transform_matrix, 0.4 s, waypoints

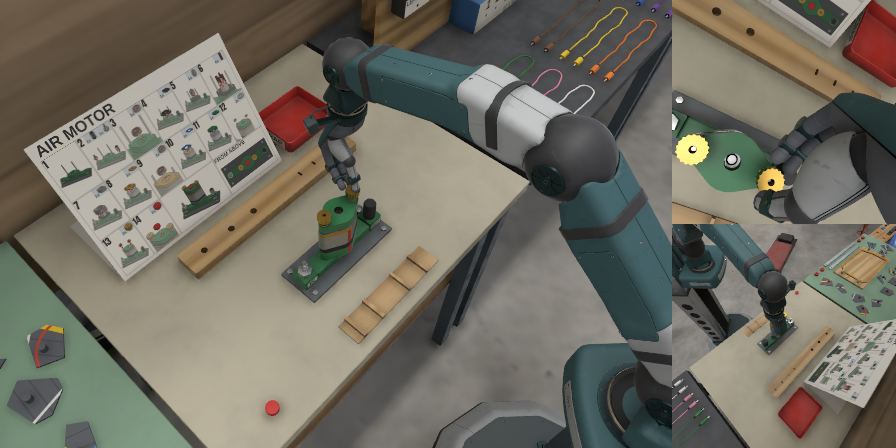R 469 -405 176, -30 52 -80, 40 -69 -60, 28, tips 15 25 124, 21 68 126, 4 68 125. Base. Camera 514 238 964, -2 -58 -82, -100 3 0
matrix: 0.868 0.397 -0.300 0.469 0.497 -0.692 0.523 -0.405 0.000 -0.603 -0.798 0.176; gripper: 0.028; thumb: 0.015 0.025 0.124; index: 0.021 0.068 0.126; middle: 0.004 0.068 0.125
base: 0.000 0.000 0.000

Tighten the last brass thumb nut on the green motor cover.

matrix: 0.151 0.789 -0.595 0.471 0.989 -0.120 0.091 -0.398 0.000 -0.602 -0.799 0.173; gripper: 0.026; thumb: 0.015 0.028 0.124; index: 0.021 0.065 0.126; middle: 0.004 0.066 0.125
